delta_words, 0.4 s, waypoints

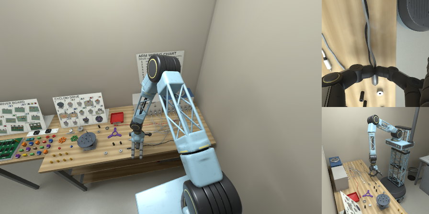R -181 1009 564, -7 100 -3, 0 -3 -100, 0, tips 0 -13 158, 30 117 164, 0 9 161, -30 116 164. Base. Camera 1075, 0 71 70, 100 0 0

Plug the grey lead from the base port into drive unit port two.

R up 10 away 50 tipaway 2 cw 17 tipright 1 open 1t500504498i500503497m500494497r500501499 B500500500
